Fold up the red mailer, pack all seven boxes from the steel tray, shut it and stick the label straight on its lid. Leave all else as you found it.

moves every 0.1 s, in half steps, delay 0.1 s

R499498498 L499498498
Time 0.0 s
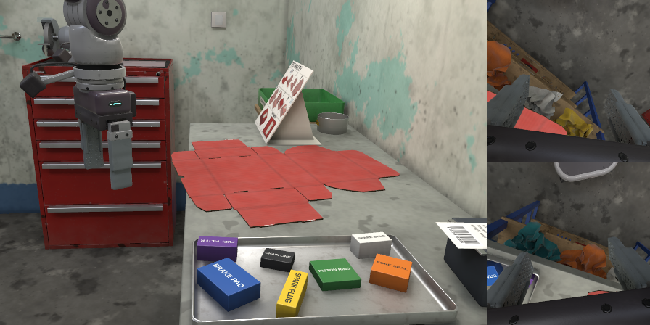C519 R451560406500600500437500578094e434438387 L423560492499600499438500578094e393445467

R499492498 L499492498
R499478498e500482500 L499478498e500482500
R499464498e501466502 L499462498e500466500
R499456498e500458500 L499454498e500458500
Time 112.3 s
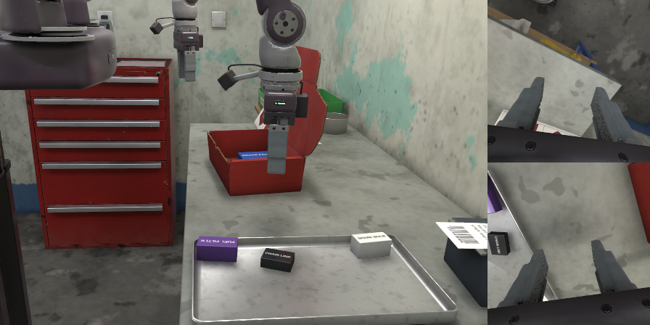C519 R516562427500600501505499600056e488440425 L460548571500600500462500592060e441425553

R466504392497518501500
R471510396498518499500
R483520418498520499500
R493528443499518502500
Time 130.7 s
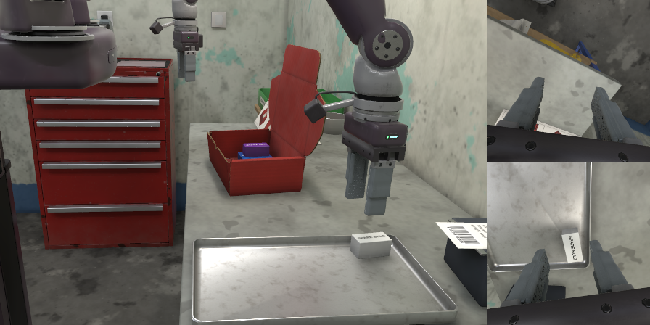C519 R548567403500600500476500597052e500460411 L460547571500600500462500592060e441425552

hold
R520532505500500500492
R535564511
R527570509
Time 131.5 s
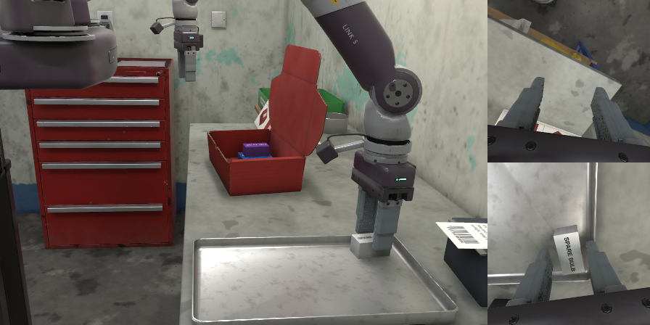C519 R553583404499600500476500597044e504476412 L460547571500600500462500592060e441425552

hold
hold
R497498501500500500460
R497498501500500500460
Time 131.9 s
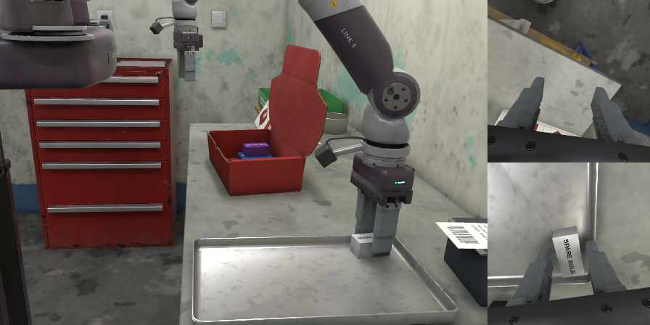C519 R553584405500600500476500597041e504478412 L460548571500600500462500592060e441425552

R498498499501500498473
hold
R498492499500500500500
R497458501
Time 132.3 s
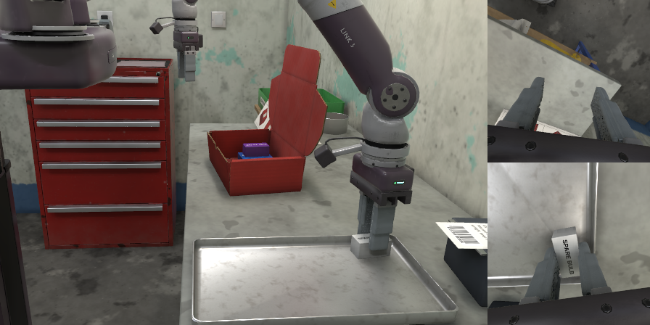C519 R553584405500600500476500597026e504477411 L460548571500600500462500592060e441425552

R493422501
R466408501
R445416502
R459450502
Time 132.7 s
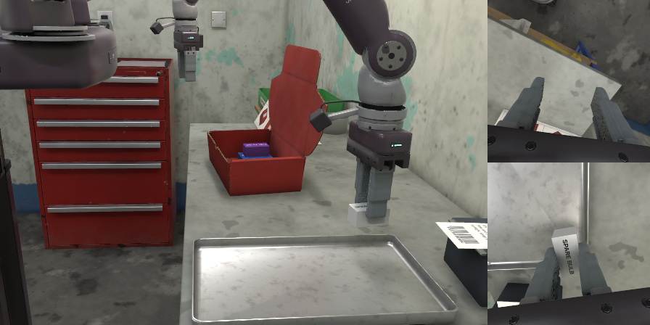C519 R549568405501600500476500597026e501464412 L460548571500600500462500592060e441425552

R482484500
hold
hold
hold
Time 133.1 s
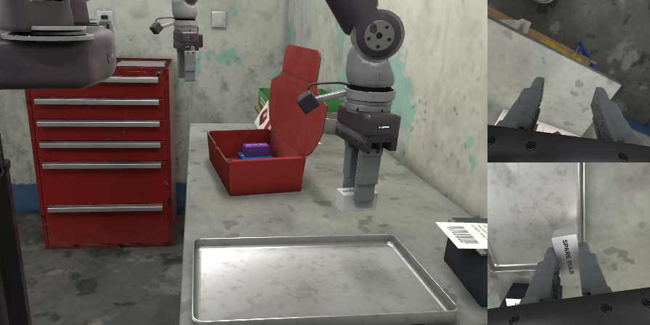C519 R546565405500600500476500597026e498456412 L460548571500600500462500592060e441425552

hold
R496494500
hold
R497496501
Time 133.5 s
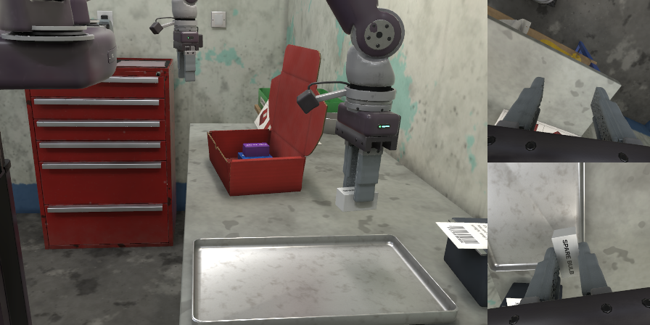C519 R546564405500600500476500597026e498456412 L460547571500600500462500592060e441425552

hold
hold
hold
R466488501
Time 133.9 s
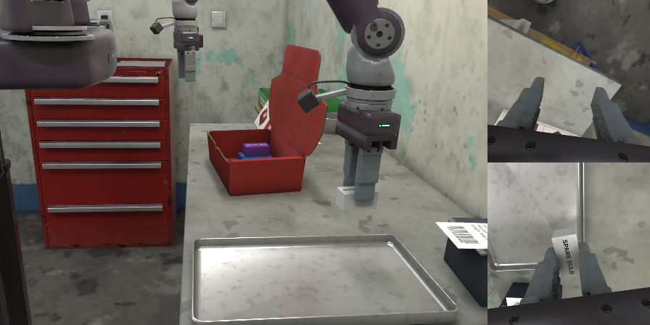C519 R546564405500600500476500597026e498456412 L460548571500600500462500592060e441425552

R434478503
R410476502
R395482504
R391490509
